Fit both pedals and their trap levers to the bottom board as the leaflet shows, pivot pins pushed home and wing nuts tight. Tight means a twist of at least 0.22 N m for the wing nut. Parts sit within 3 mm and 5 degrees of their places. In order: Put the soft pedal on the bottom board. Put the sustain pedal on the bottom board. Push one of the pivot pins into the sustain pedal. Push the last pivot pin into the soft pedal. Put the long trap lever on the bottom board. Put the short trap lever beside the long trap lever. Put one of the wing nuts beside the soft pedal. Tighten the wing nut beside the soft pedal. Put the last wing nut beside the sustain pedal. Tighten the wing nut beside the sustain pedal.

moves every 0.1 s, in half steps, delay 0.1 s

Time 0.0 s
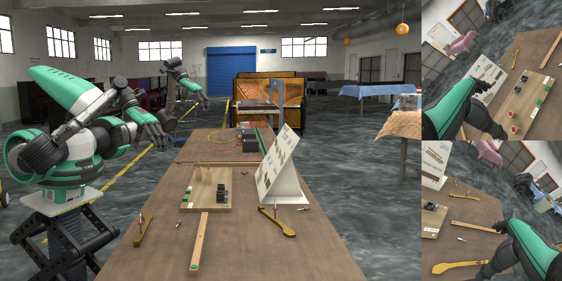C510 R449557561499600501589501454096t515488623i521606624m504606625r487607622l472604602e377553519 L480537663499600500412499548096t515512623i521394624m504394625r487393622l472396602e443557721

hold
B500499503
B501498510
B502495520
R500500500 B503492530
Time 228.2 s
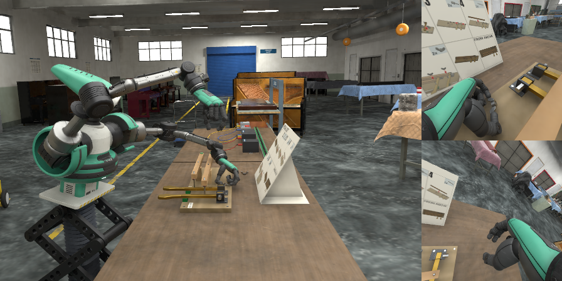C510 R503546586499600501585502447031t515524625i524569625m507570625r490540566l478539560e405519566 L515624659476582449410501544021t516479607i517430608m506456574r490460566l478461559e442575750

Lt501491498i502509497m500500497r500500497l501500497
Lt501495500i501505499m500500497r500500497
Lt500498501i500503500m500500497r500500497l500500498
Lm500500497r500500497l500500498
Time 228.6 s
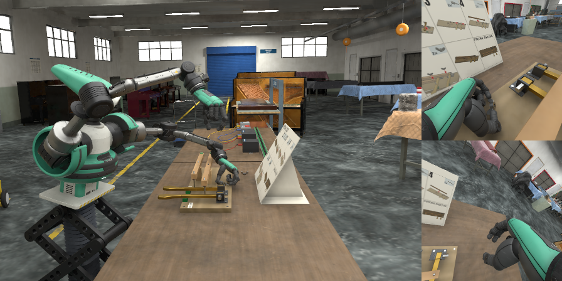C510 R503546587499600501585502447031t515524625i524569625m507570625r490540566l478539560e405519566 L515624659476582449410501544016t517476605i518432607m506456569r490460561l479461555e442575750

Lm500500497r500499498l500499498
Lt500498499i501505498m500500497r500499498
Lt500497499i501506498m500500497l500499499
Lt500496498i501507497m500499498r499499498l500499499
Lt500495498m500499498l500499499
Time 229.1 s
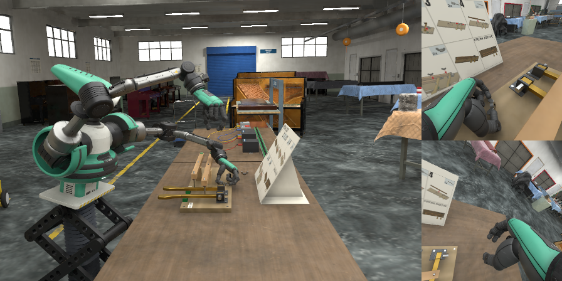C510 R503546587499600501585502447031t515524625i524569625m507570625r490540566l478539560e405519566 L515624659476582449410501544016t517475606i517432608m506456565r491459558l479460553e442575750

Lt500494498i501508496l500499499
Lr500499499
Li502509496r500498499
Lt500497499i501506498r500499499
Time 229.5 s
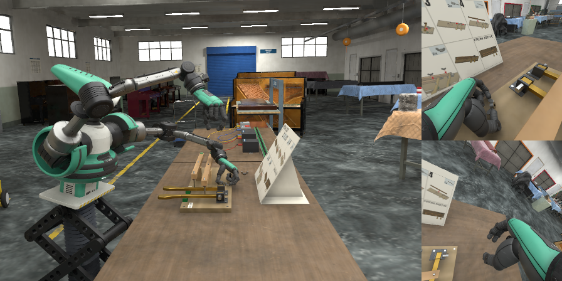C510 R503546586499600501585502447031t515524625i524569625m507570625r490540566l478539560e405519566 L515624659476582449410501544016t517475606i517432608m506455563r490459557l478459551e442575750

L500500500499502498500t500499500i500502500r500501500
Lt500501500i500499500
Li500499500
Lt499503500i499498499
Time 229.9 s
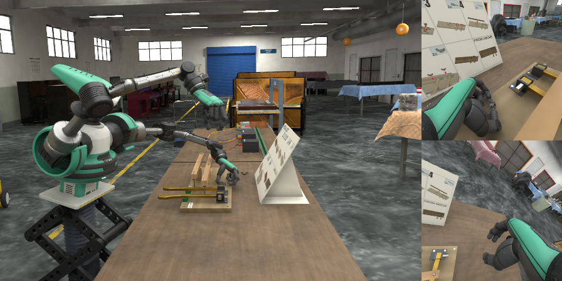C510 R503546587499600501585502447031t515524625i524569625m507570625r490540566l478539560e405519566 L515624659476582449410502545016t518475606i517432608m506455563r490458556l478458551e442575750

L500498500i499497500
L499496498501498502500t499506501i499493500m500500502r500500502l500501501
Lt498509503i498491502m500501506r500501504
Lm500502507r500501507l501502505
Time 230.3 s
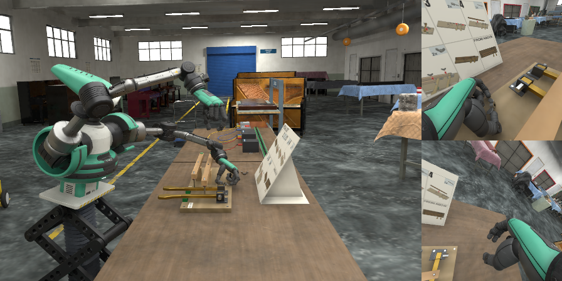C510 R503546586499600501585502447031t515524625i524569625m507570625r490540566l478539560e405519566 L515624659476582449410501544021t517478606i517429608m506455563r490459556l478458551e442575750

Lm500501507l500500504
Lm500500506r500500504l500501503
Lt500498498i500501498r500500504l500501504
L500500503502506499500t500498500i500502499r500500502
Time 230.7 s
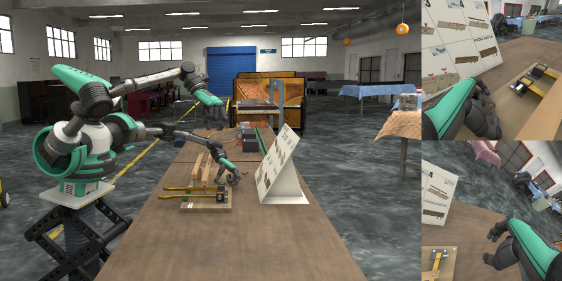C510 R503546586499600501585502447031t515524625i524569625m507570625r490540566l478539560e405519566 L515623658476582449410501544032t515486609i515421610m506457572r490460563l478460556e442575750

L500498503502512499500t500494500i501506499m500500498r500499499l501500501
L501496504500520497500t501493499i501507498m500500497r500500497l501499497
L502496503500526497500t501500498i500499499m500500501r500500501l500500501
L502500503503530498500r500500502l500500502e516502481
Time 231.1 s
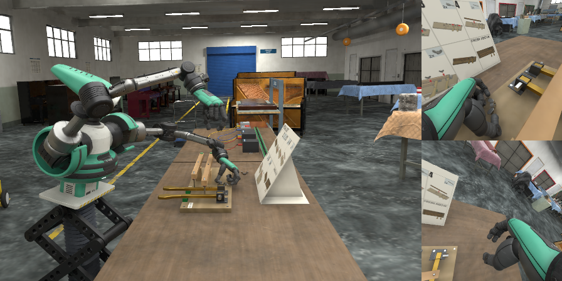C510 R503546587499600501585502447031t515524625i524569625m507570625r490540566l478539560e405519566 L515623659473583452414501551025t516481608i516426608m506456572r490459564l479461558e443575749

L502502503503530498500r500500502l500500502
L501500502503526498500r500500501l500500501
L501504502502520499500
L501502502
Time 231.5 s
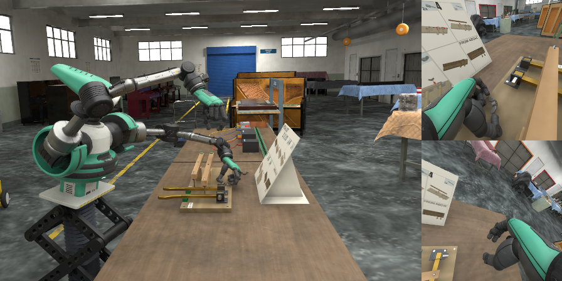C510 R503546586499600501585502447031t515524625i524569625m507570625r490540566l478539560e405518566 L515623660465584460426501567029t516483607i516422607m506456574r490460566l479461559e446576745

L500502500500504500500
hold
hold
L500500500
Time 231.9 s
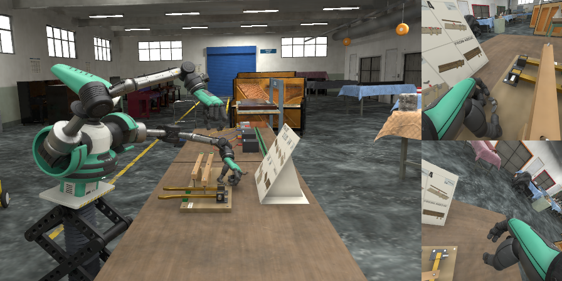C510 R503546587499600501585502447031t515524625i524569625m507570625r490540566l478539560e405518566 L515624660463585462430501571029t516483607i516422607m506456574r490460566l478461560e447577744

hold
Lt500498500i500503500
L498502501t500495500i500505500
hold
L500502500t500495500i501505500
Lt500497500i501505500
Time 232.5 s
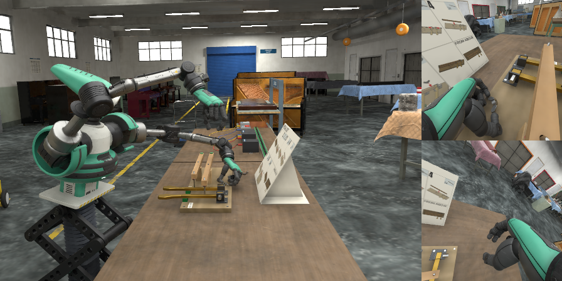C510 R503546587499600501585502447031t515524625i524569625m507570625r490540566l478539560e405518566 L515624660463585462430501571025t517481607i516426607m506456574r490460566l478461560e447577744

L500502500i501505500
Lt499502500i499500500
Lt499499499i500502499m500500499r500500499l501500499
Li500503499m500500497r500500497l501499498
Lt500497499i501504499l501500497
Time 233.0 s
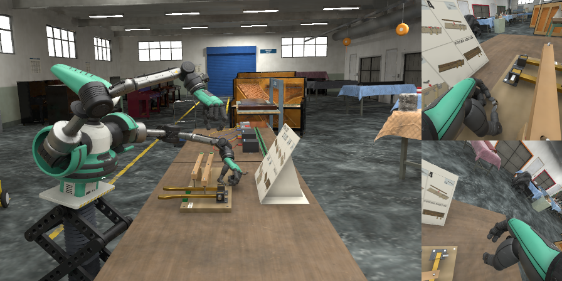C510 R503546586499600501585502447031t515524625i524569625m507570625r490540566l478539560e405518566 L515624660463585462430501571021t517479606i517430607m506456574r490460566l479461559e447577744

Li501504499m500500497r500500497
Lt500497499m500500497l500500498
Lr500499498
Li500505499l500499499
hold
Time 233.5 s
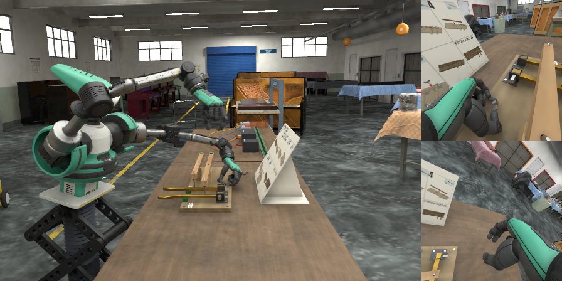C510 R503546587499600501585502447031t515524625i524569625m507570625r490540566l478539560e405518566 L515624660463585462430501571019t518478606i517430607m506456569r490460562l479461556e447577744

hold
L500498500
L500494500
L503488500
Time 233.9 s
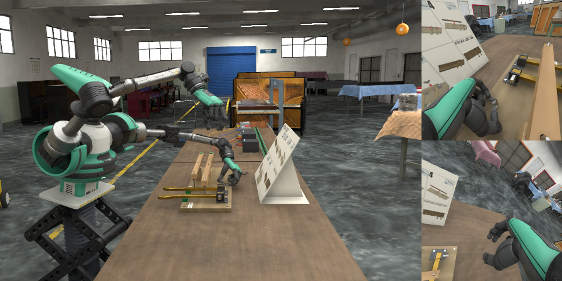C510 R503546587499600501585502447031t515524625i524569625m507570625r490540566l478539560e405518566 L515624660463585462430501571019t518477606i517430607m506456569r490459561l479460555e447577744

L503480500t499498499m500500499r500500499l500500499
L504474499m500500498r500499498l500500498
L504470499m500500497r500500497
L504466499r499499498l500499498
